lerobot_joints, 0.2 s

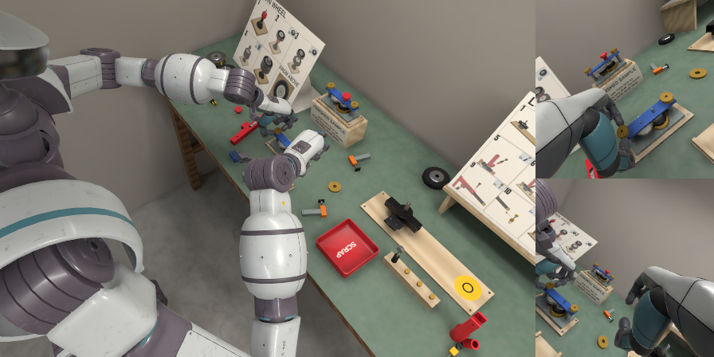R joints 35 32 -37 131 5 -72 39, 622 -51 1051, 44 11 -89, 86 24 46, 15, tips 24 33 133, 25 84 135, 9 54 93. L joints 54 49 -56 110 34 -68 49, 676 198 909, 0 0 -100, -99 11 0, 15, tips 24 -34 133, 26 -83 134, 9 -55 88. Torso joints 544. Base. Camera 152 -546 1855, 33 50 -80, 84 -55 0
{"right_j1.pos": 35.3, "right_j2.pos": 32.0, "right_j3.pos": -37.3, "right_j4.pos": 131.4, "right_j5.pos": 5.2, "right_j6.pos": -71.8, "right_j7.pos": 38.6, "right_grip.pos": 13, "right_thumb_x.pos": 23.9, "right_thumb_y.pos": 33.1, "right_thumb_z.pos": 133.4, "right_index_x.pos": 25.4, "right_index_y.pos": 83.7, "right_index_z.pos": 135.3, "right_middle_x.pos": 8.9, "right_middle_y.pos": 54.2, "right_middle_z.pos": 92.9, "left_j1.pos": 53.8, "left_j2.pos": 49.4, "left_j3.pos": -56.5, "left_j4.pos": 110.3, "left_j5.pos": 33.5, "left_j6.pos": -67.6, "left_j7.pos": 48.7, "left_grip.pos": 13, "left_thumb_x.pos": 24.3, "left_thumb_y.pos": -33.5, "left_thumb_z.pos": 132.8, "left_index_x.pos": 25.7, "left_index_y.pos": -82.5, "left_index_z.pos": 134.5, "left_middle_x.pos": 8.8, "left_middle_y.pos": -55.5, "left_middle_z.pos": 87.9, "t1.pos": 544.3, "forward.pos": 0.0, "left.pos": 0.0, "turn_left.pos": 0.0}

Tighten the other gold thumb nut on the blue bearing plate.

{"right_j1.pos": 35.3, "right_j2.pos": 32.1, "right_j3.pos": -37.2, "right_j4.pos": 131.4, "right_j5.pos": 5.2, "right_j6.pos": -71.8, "right_j7.pos": 38.6, "right_grip.pos": 13, "right_thumb_x.pos": 23.6, "right_thumb_y.pos": 32.9, "right_thumb_z.pos": 133.7, "right_index_x.pos": 25.1, "right_index_y.pos": 83.7, "right_index_z.pos": 135.3, "right_middle_x.pos": 9.0, "right_middle_y.pos": 54.3, "right_middle_z.pos": 92.2, "left_j1.pos": 54.0, "left_j2.pos": 48.9, "left_j3.pos": -56.5, "left_j4.pos": 110.6, "left_j5.pos": 33.2, "left_j6.pos": -68.5, "left_j7.pos": 49.0, "left_grip.pos": 13, "left_thumb_x.pos": 24.1, "left_thumb_y.pos": -33.6, "left_thumb_z.pos": 132.8, "left_index_x.pos": 25.7, "left_index_y.pos": -83.5, "left_index_z.pos": 135.5, "left_middle_x.pos": 8.8, "left_middle_y.pos": -54.5, "left_middle_z.pos": 92.9, "t1.pos": 544.3, "forward.pos": 0.0, "left.pos": 0.0, "turn_left.pos": 0.0}
